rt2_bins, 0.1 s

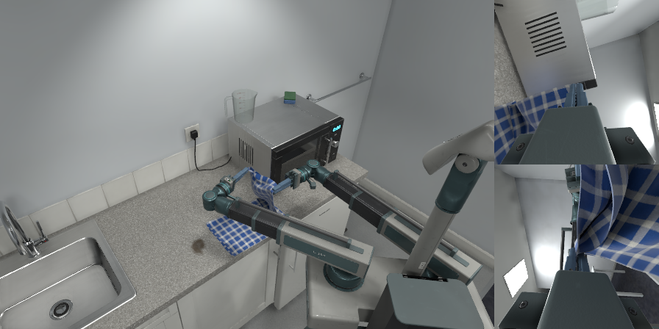R 350 447 1136, -73 69 2, -4 -1 -100, 3. L 463 588 1136, 86 -51 2, -11 -15 98, 1. Camera -704 448 2107, 78 9 -62, 12 -99 0

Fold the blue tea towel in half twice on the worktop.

0 120 136 122 124 123 128 254 120 136 122 133 132 130 255
